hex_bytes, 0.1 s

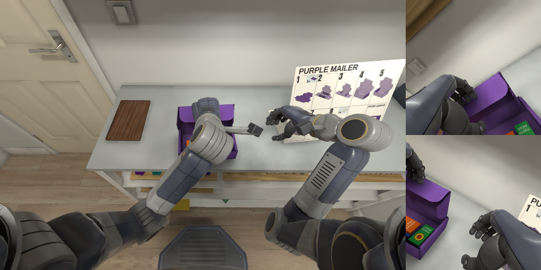R 228 446 332, -30 95 14, -12 -18 98, 40, tips 15 19 124, 21 74 125, 4 74 125, -12 75 121, -28 77 109. L 27 429 363, 2 92 38, 7 38 -92, 45, tips 15 -17 124, 21 -76 125, 4 -78 125, -12 -77 122, -28 -79 109. Base. Head 0 55. Camera 1415, 0 82 57, 100 0 0

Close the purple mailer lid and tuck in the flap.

80080080080080080094C8008008008008008008008008008008008008008008007F88678668307FA7FB8A8800800800800800800800800800800800800800800800800800800800800
